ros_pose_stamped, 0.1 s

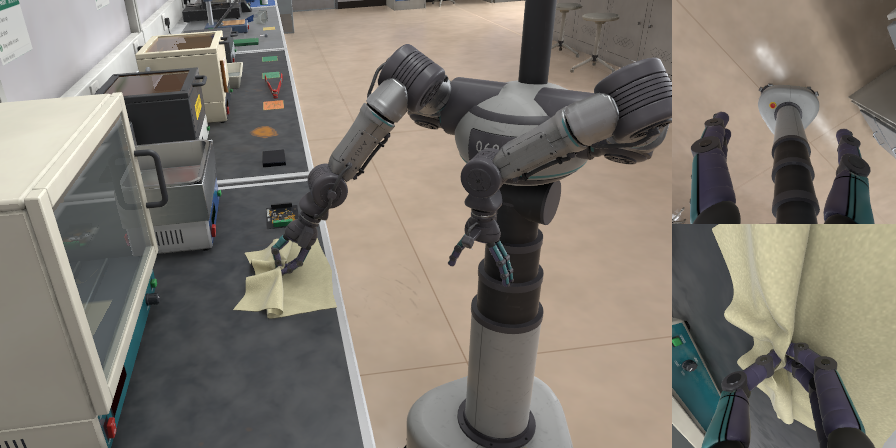R 420 -253 20, 39 -35 -85, -60 60 -52, 0, tips 0 -7 96, 8 2 96, -8 0 98. L 271 51 42, 0 0 -100, 0 -100 0, 83, tips 0 50 96, 8 -49 97, -8 -49 97. Camera 1039 396 569, -68 -57 -47, -62 78 -6
right_pose: {position: {x: 0.4198, y: -0.2532, z: 0.0199}, orientation: {x: -0.372, y: 0.888, z: -0.244, w: 0.119}}
right_gripper: {position: 0.0000}
right_thumb: {thumb_x: 0.0000, thumb_y: -0.0067, thumb_z: 0.0960}
right_index: {index_x: 0.0076, index_y: 0.0017, index_z: 0.0963}
right_middle: {middle_x: -0.0076, middle_y: 0.0002, middle_z: 0.0977}
left_pose: {position: {x: 0.2710, y: 0.0514, z: 0.0418}, orientation: {x: -1.000, y: 0.000, z: 0.000, w: 0.000}}
left_gripper: {position: 0.0832}
left_thumb: {thumb_x: 0.0000, thumb_y: 0.0500, thumb_z: 0.0960}
left_index: {index_x: 0.0076, index_y: -0.0493, index_z: 0.0967}
left_middle: {middle_x: -0.0076, middle_y: -0.0493, middle_z: 0.0967}

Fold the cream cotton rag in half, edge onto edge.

right_pose: {position: {x: 0.4192, y: -0.2535, z: 0.0191}, orientation: {x: -0.372, y: 0.888, z: -0.244, w: 0.119}}
right_gripper: {position: 0.0107}
right_thumb: {thumb_x: 0.0000, thumb_y: -0.0142, thumb_z: 0.0954}
right_index: {index_x: 0.0076, index_y: 0.0133, index_z: 0.0962}
right_middle: {middle_x: -0.0076, middle_y: 0.0123, middle_z: 0.0966}
left_pose: {position: {x: 0.2710, y: 0.0513, z: 0.0418}, orientation: {x: -1.000, y: 0.000, z: 0.000, w: 0.000}}
